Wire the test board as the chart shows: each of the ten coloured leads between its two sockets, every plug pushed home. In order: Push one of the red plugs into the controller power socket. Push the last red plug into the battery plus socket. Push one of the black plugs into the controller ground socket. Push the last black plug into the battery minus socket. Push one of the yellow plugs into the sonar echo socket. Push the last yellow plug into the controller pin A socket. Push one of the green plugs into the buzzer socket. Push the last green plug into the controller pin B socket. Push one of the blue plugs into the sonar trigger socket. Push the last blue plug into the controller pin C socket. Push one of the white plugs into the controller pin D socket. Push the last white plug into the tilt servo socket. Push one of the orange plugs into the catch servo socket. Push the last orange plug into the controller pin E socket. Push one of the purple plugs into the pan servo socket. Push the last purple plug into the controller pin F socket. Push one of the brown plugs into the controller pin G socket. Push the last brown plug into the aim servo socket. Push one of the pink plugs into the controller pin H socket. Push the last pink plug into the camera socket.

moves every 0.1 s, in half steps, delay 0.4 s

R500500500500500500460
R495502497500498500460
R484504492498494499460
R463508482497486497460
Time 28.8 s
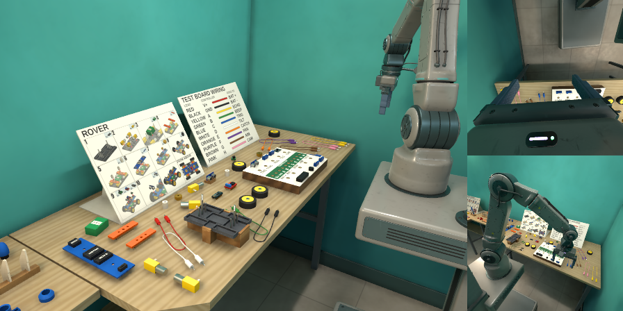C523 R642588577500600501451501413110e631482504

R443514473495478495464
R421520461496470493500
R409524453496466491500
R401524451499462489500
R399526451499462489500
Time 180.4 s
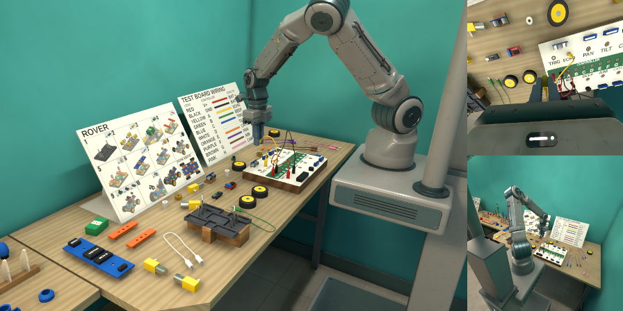C523 R525615555508599493571499570011e557505500

R527496532482536491500
R529498530481536493500
R532504527481534493500
R533508523481534495500
R534508521481534495500
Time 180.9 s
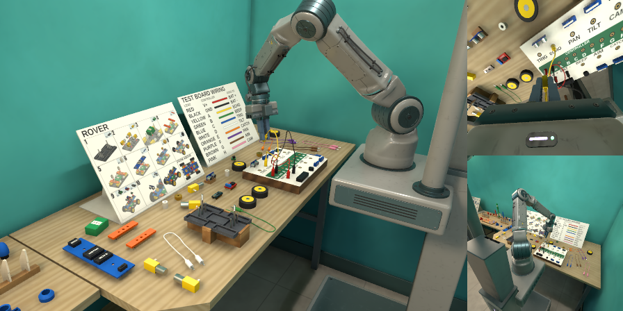C523 R531614563514597478587499549011e553509508

R534510521480534497500
R533512517480534497500
R530516512482534499500
R525520507481534501500e506512555
R519528499481534501500
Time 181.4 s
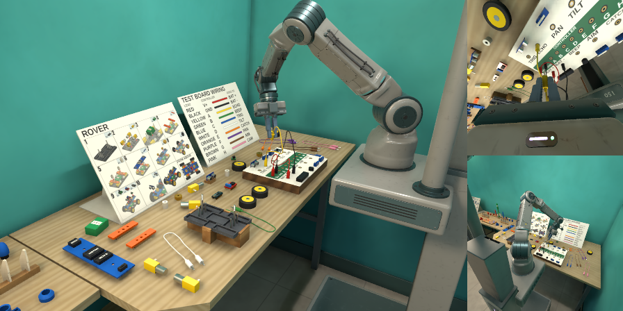C523 R540615570508590456599499517011e550513526

R513534491481534501500
R508540484482530504500
R507546481487526503500
R503548480491518502500
R501548482496510501500
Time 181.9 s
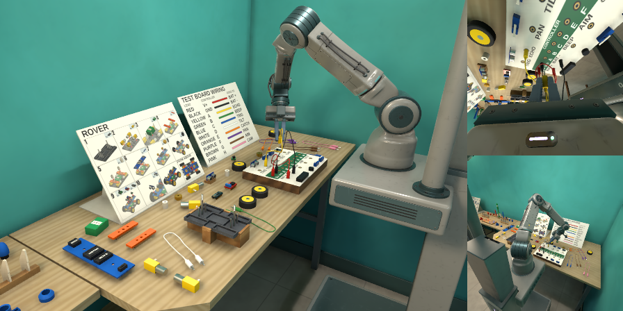C523 R546620572495582443600499490011e550517537

R498540485498504501500
R498528491
R499514496
R501506498
hold
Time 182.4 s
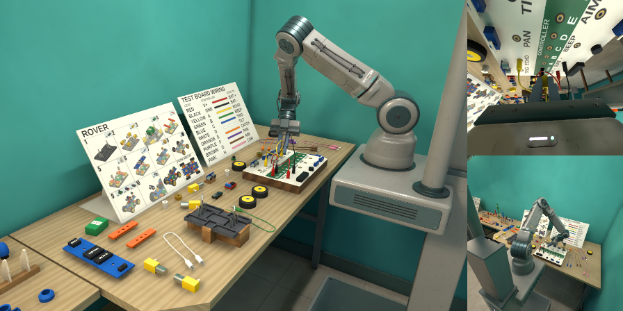C523 R548631568482575436596499471011e548524545

hold
hold
R500502500
R500506500
R500510500
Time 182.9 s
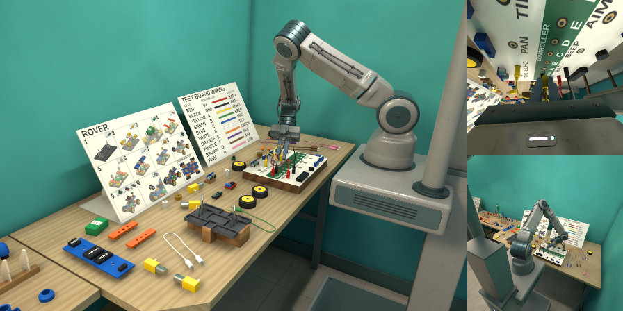C523 R547635566481575436596499471011e547526546

R500512500
R500512500
R501510498
R499506498
R499502496
R498500493
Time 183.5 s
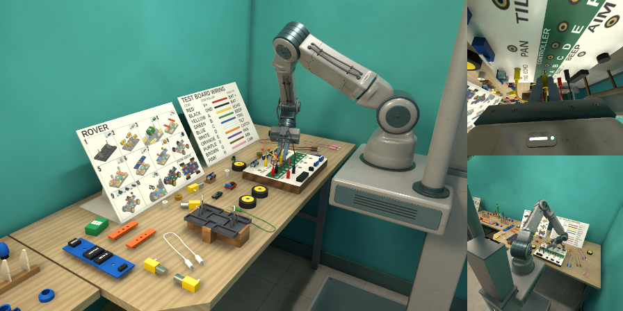C523 R547637566481574436596499471011e547527547

R496500491
R497500489
R497500489
R497500489
R497500489
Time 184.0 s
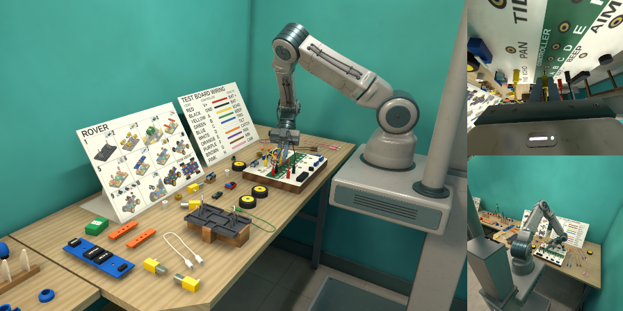C523 R547638565481575436596499471011e546528547

R497500489
R498500491
hold
R501502498
R500504500
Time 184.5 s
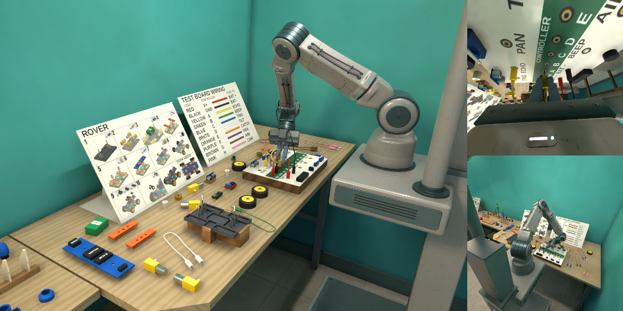C523 R546638562481575436596499471011e546527545

R500506500
R500508500
R500510500
R500510500
R500510500
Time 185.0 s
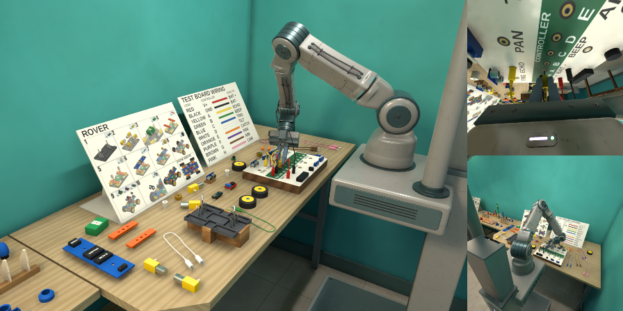C523 R546639561481574436596499471011e546527544

hold
hold
hold
R502506501
R502510501
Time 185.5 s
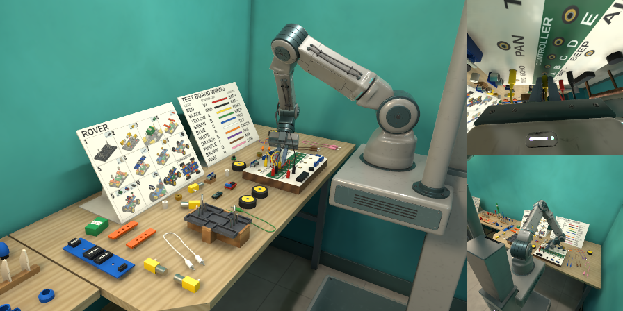C523 R546641562481574436596499471011e545529545

R502512501
R502514501
R500518500
R500518500
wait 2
R500510500
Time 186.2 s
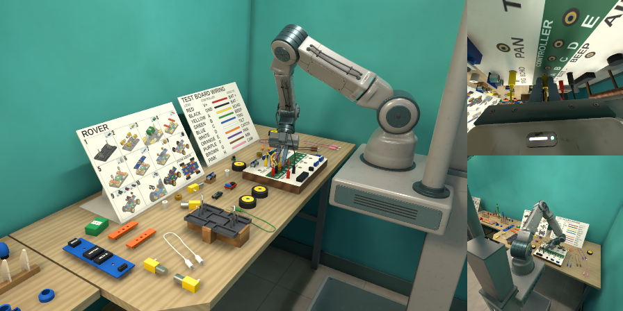C523 R546641562480574435596500471011e545530546

R500508500
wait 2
R500502500502500499510
R502498501502500499507
R503496505
R505488512
R506474522
R506458531
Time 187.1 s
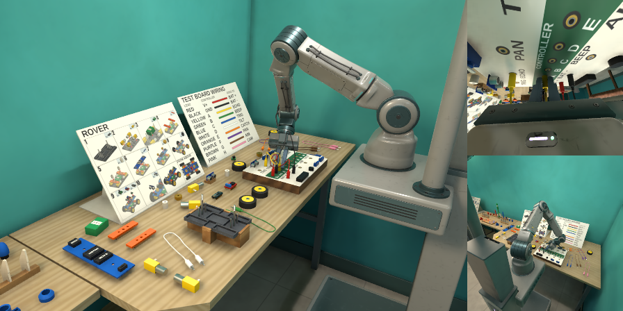C523 R546642562480574436596500471011e545530546

R505440535
R499428535500500500503
R488420528502498499500e520458480
R476422519504494499500e516456465
R466430497511490497500
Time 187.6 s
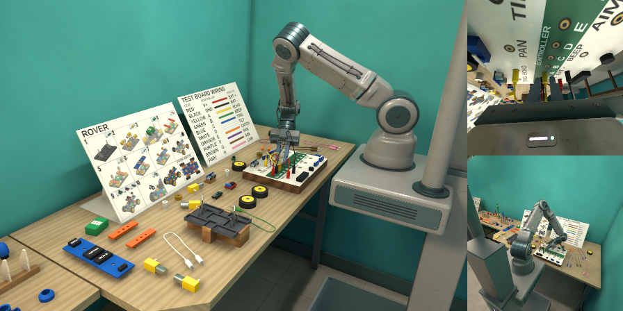C523 R547636566481575436596499470018e548525547

R460442481516484496500
R453454465522480495500
R452466456526476495500
R454474448530474496500
R457482445530474496500
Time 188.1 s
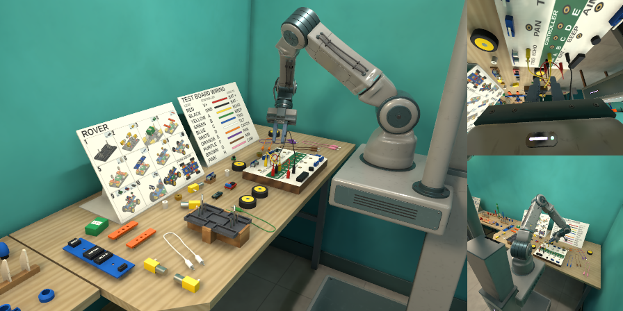C523 R543618571484577439596499474021e552516540

R460490442530474497500
R462498440531474500500e516484407
R465504437531474502500
R466508433531474502500
R466510433530472504500
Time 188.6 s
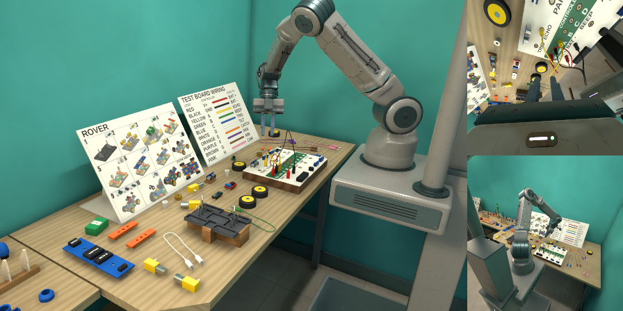C523 R532610560498590457600499494021e556505518

R466510433530474506500
R465510435529474508500
R465508435529474508500
R466510433528474510500
R466510433528474510500
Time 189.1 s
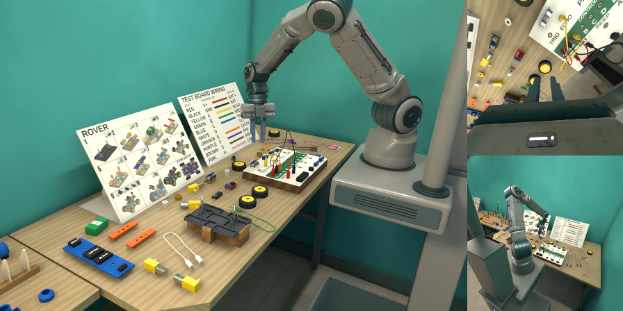C523 R522611543504598482599499517021e561502495

R465508435528474512500
R465508435527474513500
R467514436527474515500
R468520440527472515500
R472530449525474517500
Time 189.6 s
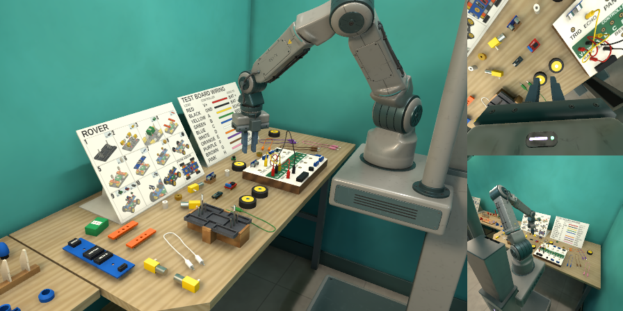C523 R514613526498600508592499538021e569503475

R476542457524474519500
R481554462522474518500
R483562464522474520500
R483566469522474520500
R485566471521474522500
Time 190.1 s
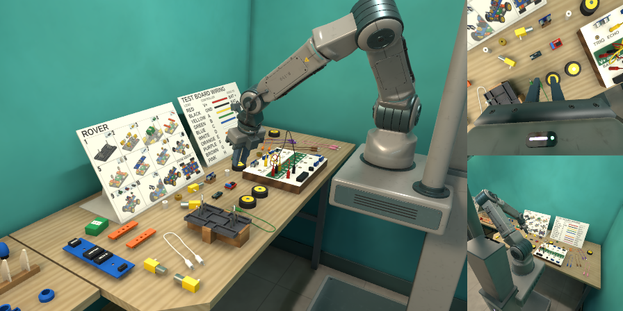C523 R505618509479593530580499560021e578512455

R486566474518478519500
R489564479512482516500
R491558485507486512500
R496550491504492507500
R499534496e482522499
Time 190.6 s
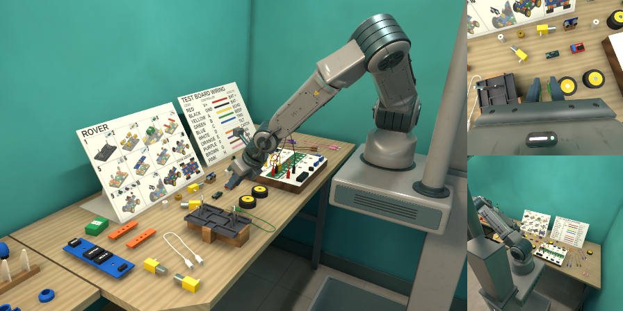C523 R501633501458582539566499575021e576520448

R501520498e490516497
R499508502e493504502
Re495502503
hold
hold
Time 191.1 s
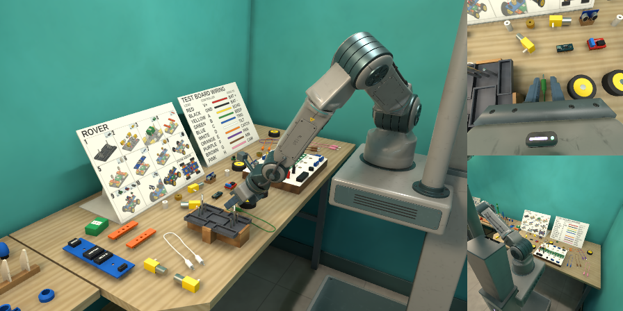C523 R499647498447575540558498581021e569529448

R501502498
R499506496
R497508495499502502500
R499510498
R500510500
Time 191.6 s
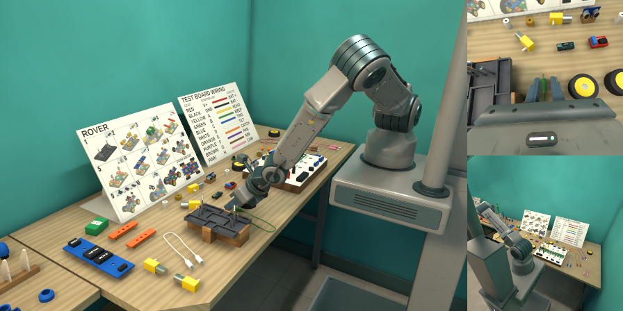C523 R499648498447575540559499581021e568529448

R500510500
R500510500
R500510500
R499510502
R499510502e500514492
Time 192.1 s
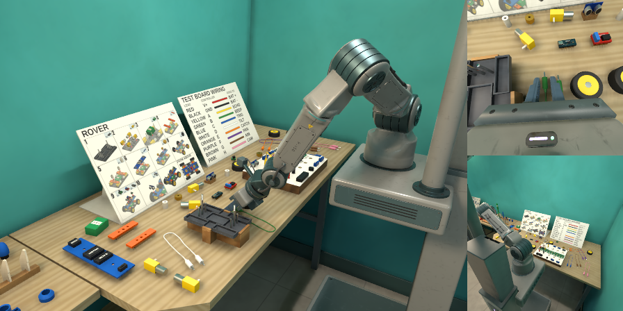C523 R499650497446574540559499581021e567531447

R500512500e501514490
R500500500e499498502
Re496492507
hold
hold
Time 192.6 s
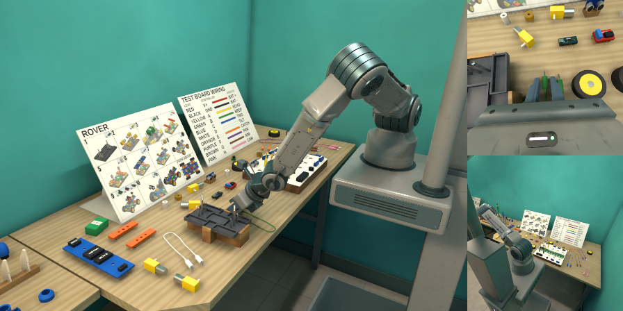C523 R499652497446574540559500580021e566533446

hold
hold
R500500500500500500479
hold
hold
hold
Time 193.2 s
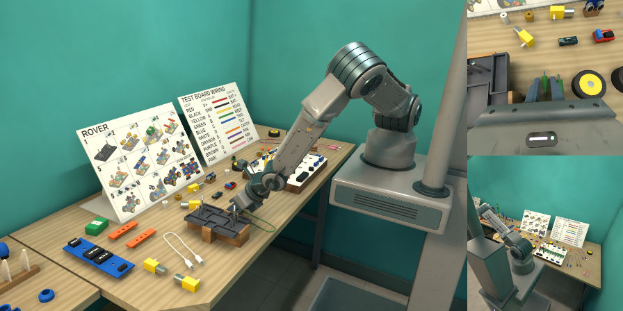C523 R499652497446574540559499580021e566533447

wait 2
R500496500
R500492500
R499482502501502498500
R500468506499506498500
R499452510497512495500
R497438518496518493500
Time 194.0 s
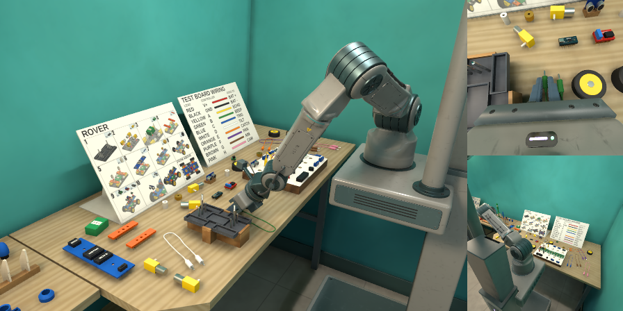C523 R499652497446574540559499581010e566533447

R495428519492524492500
R494420523490530491500
R493416527488534491500e532516471
R493414527487534488500e513506489
R496414530487536488500e497494505
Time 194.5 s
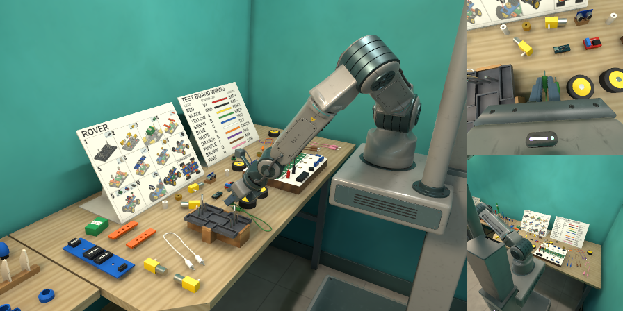C523 R498642499452577542565499576010e573529443

R496416530486536490500
R499416527486536492500
R504416524484536492500
R509416521483536493500
R511416520483536493500
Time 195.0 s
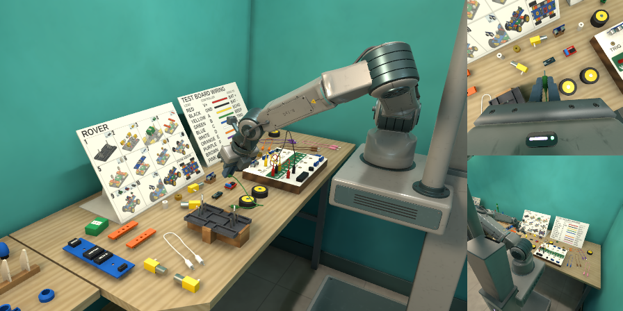C523 R497619506474586544585499552010e579530439

R516418517483536495500
R523422514480536497500
R530430512480536497500
R538438514482536497500
R546448514482536499500
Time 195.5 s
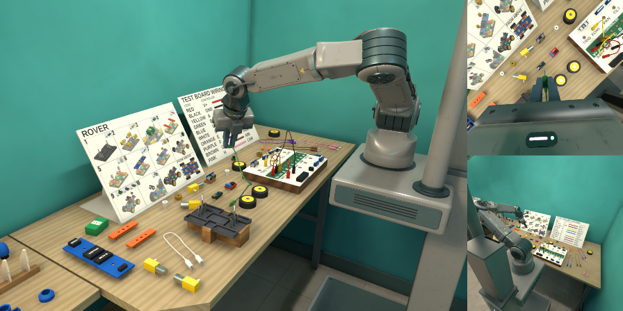C523 R498600511490592537596499527010e576524445

R554454514481534501500
R560462514482534504500
R566472515482536504500
R570480516482536504500
R575486520482536504500
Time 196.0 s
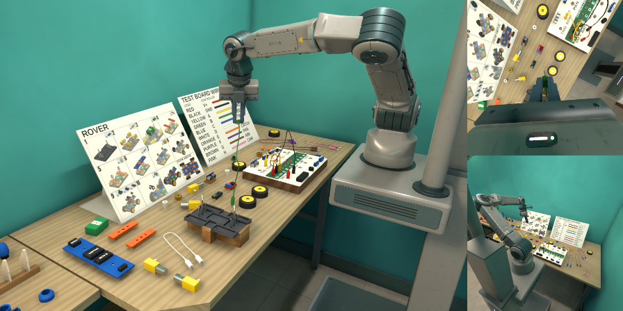C523 R506582515502597523600499495010e577515452

R577494520484534506500
R578500518486532507500
R574502517486530507500
R568502518488526507500
R558502515490524506500
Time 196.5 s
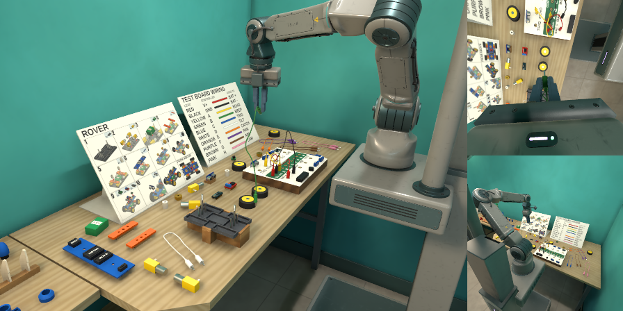C523 R523575519503600506594500465010e585506455

R550502513493520504500
R541502511493516504500
R533502509495514505500
R525502507497510503500
R517500505498506501500e510496503
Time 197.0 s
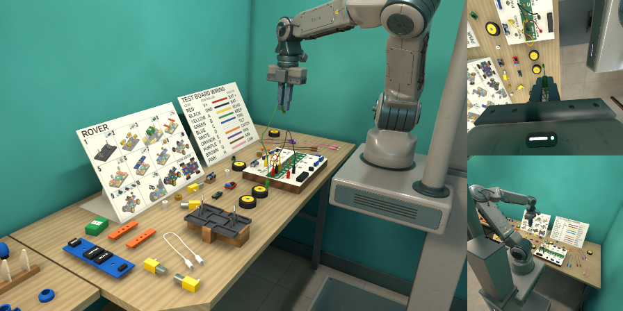C523 R541576524496600495582500442010e593501456

R510500503498504499500e507494506
Re503496503
hold
hold
hold
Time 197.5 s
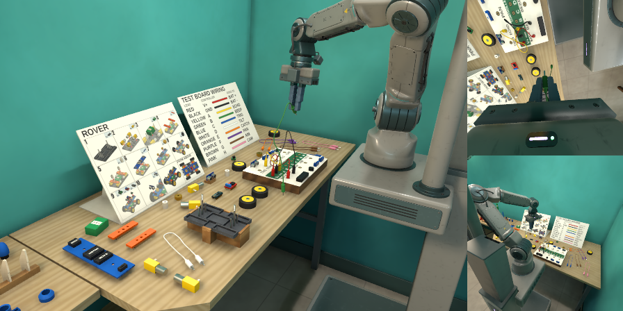C523 R549576526492599491575500434010e596500456

hold
hold
hold
hold
hold
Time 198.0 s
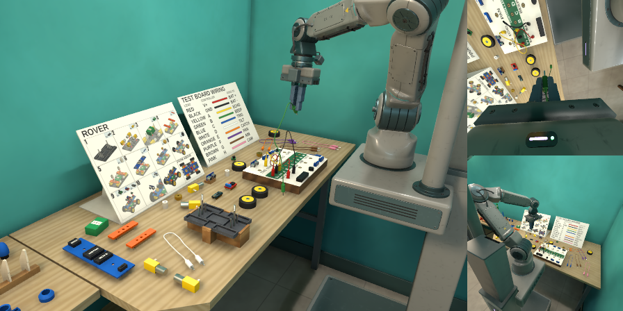C523 R549576526492599491574499433010e597500457

hold
hold
hold
hold
hold
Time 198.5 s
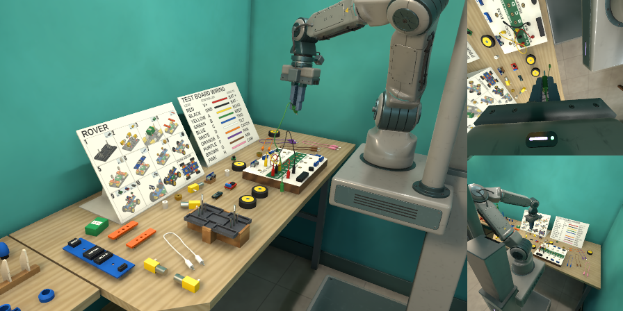C523 R549576526492599491574500433010e597500457

hold
hold
hold
hold
hold
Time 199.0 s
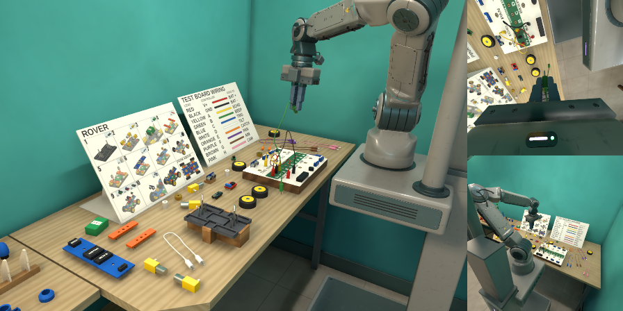C523 R549576526492599491574500433010e597500457

hold
hold
hold
hold
hold
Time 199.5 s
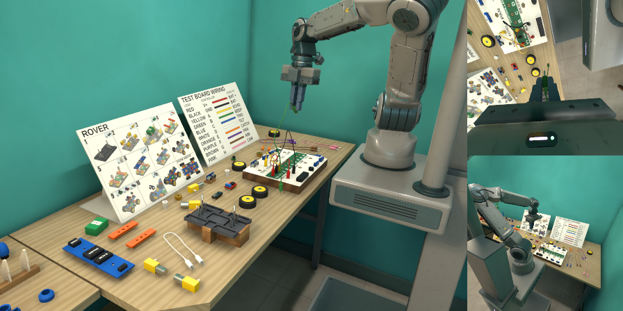C523 R549576526492599491574500433010e597500457

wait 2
R499502504
R500506506
R499510510
R501514513
R500522515499500502500
R500530515
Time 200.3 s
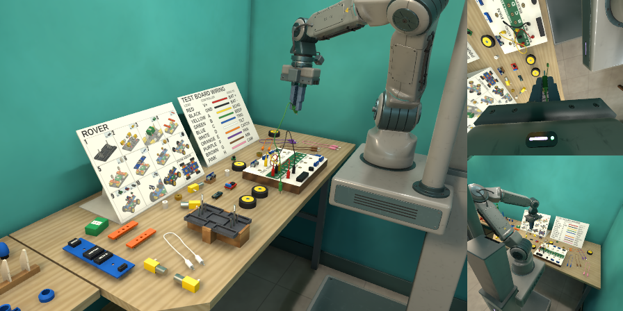C523 R549576526492599491574499433010e596500457

R503538519497500503500
R506542524497500503500
R508548533495500505500
R509552537492500508500
R513556543489500511500
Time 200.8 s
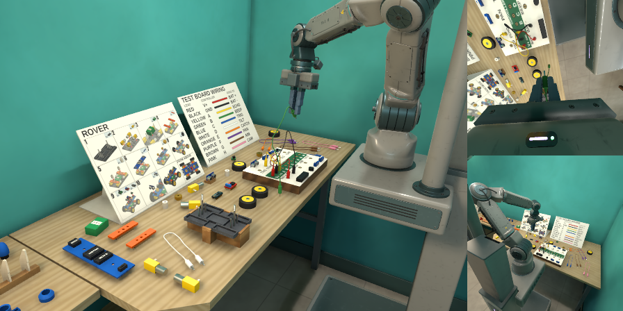C523 R549581529491599490574500433010e594498460

R519556546486500513500
R521550545484500514500
R521546545483500516500e458490611
R523540547481500518500e433516598
R526536550478502519500e408540596
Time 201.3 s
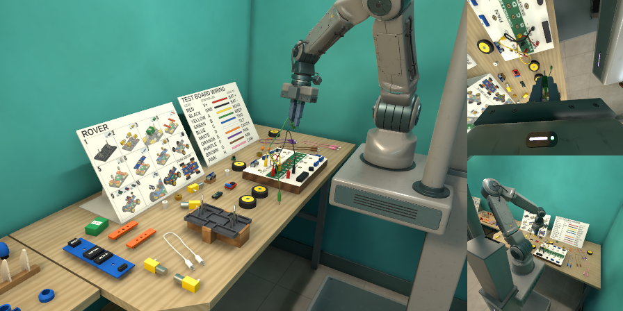C523 R552595539485597482574500433010e585490482

R527532555478502521500e398560605
R530534560477502523500e403570623
R529536562475500522500e428570647
R532540560476500521500e457570656
R530546560478500521500e476572653
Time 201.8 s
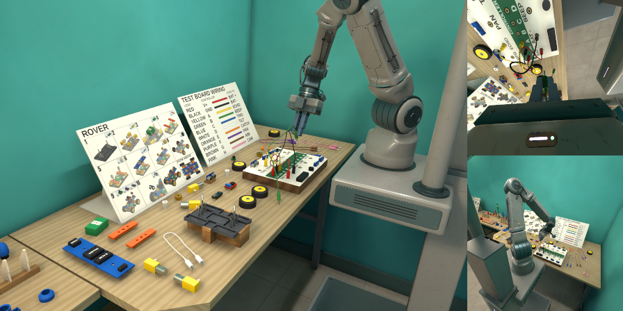C523 R557605549472591468574499433010e573492504

R526554550481502518500e487578637
R520562541484502514500e490578615
R514564526492502508500e493570583
R509564513497500505500e489562557
R503556505
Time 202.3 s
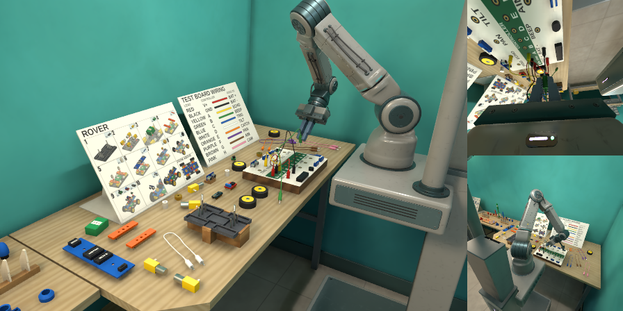C523 R564615565456576451574500433010e556510539

R502544501
R502528501
R502516501
hold
hold
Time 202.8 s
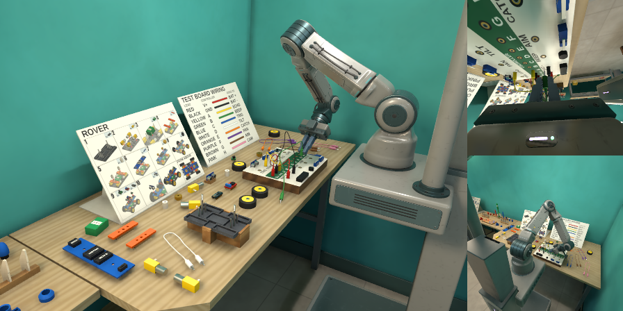C523 R567631571451568445574500433010e554527560

hold
hold
hold
hold
hold
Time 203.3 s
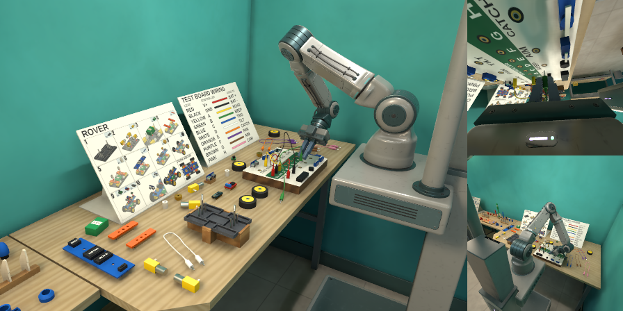C523 R568635571451568446574500433010e553530562

hold
hold
hold
hold
hold
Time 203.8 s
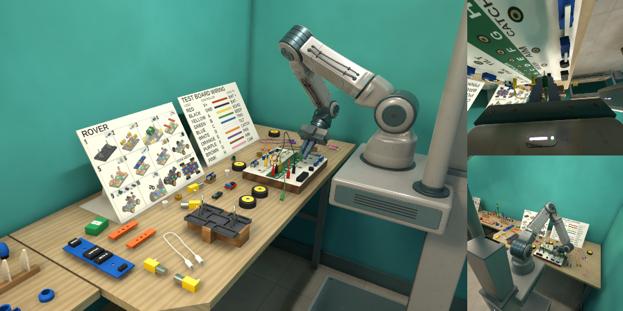C523 R568635571451568446574500433010e553530562

hold
hold
hold
R499504498
R495506495
